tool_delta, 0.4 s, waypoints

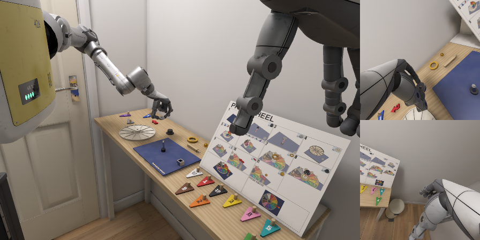R 123 80 214, 0 100 0, 99 0 16, 104, tips 9 -10 133, 25 112 135, 7 113 135, -11 113 131. L -70 397 991, -1 100 1, -87 0 -49, 14, tips 16 -30 122, 18 -71 123, 7 -48 68, -11 -47 60. Base. Camera 519, 2 38 93, 100 -5 0

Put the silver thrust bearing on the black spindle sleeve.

R500500501 L606537508500502538486t500496498i501505499m500500500r500500500 B500500500
